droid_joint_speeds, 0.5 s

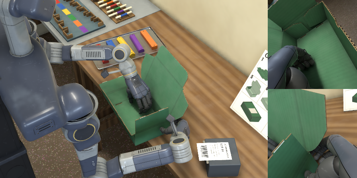R joints 7 8 19 93 55 -88 -5, 450 -147 53, -14 81 -57, 99 11 -9, 34, tips 12 24 123, 21 74 125, 4 72 125, -13 68 122, -28 70 109. L joints 40 45 -80 89 71 -70 -49, 429 36 17, 0 0 -100, -4 100 0, 58, tips 15 -9 124, 20 -81 125, 4 -83 124, -12 -85 122, -27 -87 109. Torso joints 595. Base. Camera -173 -942 1259, 37 61 -70, 84 -54 -3

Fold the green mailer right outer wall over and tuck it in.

[-0.08, -0.42, -0.06, 0.38, -0.08, 0.65, 0.40, 0.59, 0.001, -0.010, 0.002, 0.000, 0.002, 0.001, 0.000, 0.006, 0.000, 0.000, 0.013, 0.000, 0.000, 0.014, 0.000, 0.00, 0.00, 0.00, 0.00, 0.00, 0.00, 0.00, 0.39, 0.000, 0.000, 0.000, 0.000, 0.000, 0.000, 0.000, 0.000, 0.000, 0.000, 0.000, 0.000, 0.000, 0.000, 0.000, 0.000, 0.000, 0.000, 0.000]
